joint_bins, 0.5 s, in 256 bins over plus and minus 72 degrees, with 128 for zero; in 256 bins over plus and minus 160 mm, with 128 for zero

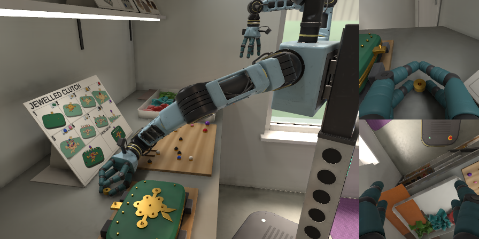R joints -1 140 24 115 -37 84 124, 365 -248 327, 0 0 -100, 0 100 0, 112, tips 19 -66 131, 19 66 131, -19 66 131, -19 -66 131. L joints 64 65 -103 75 -153 100 44, 380 659 28, -25 93 -26, 97 26 -1, 0, tips 18 6 131, 19 -7 131, -19 -16 131, -19 18 131. Torso joints 631. Base. Camera -167 1001 476, 58 -73 -36, -78 -62 0

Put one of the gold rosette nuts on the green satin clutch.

128 128 128 128 128 128 128 255 128 128 128 128 128 128 128 128 128 128 128 128 131 132 130 134 129 131 126 1 128 128 128 128 128 128 128 128 128 128 128 128 128 128 128 128
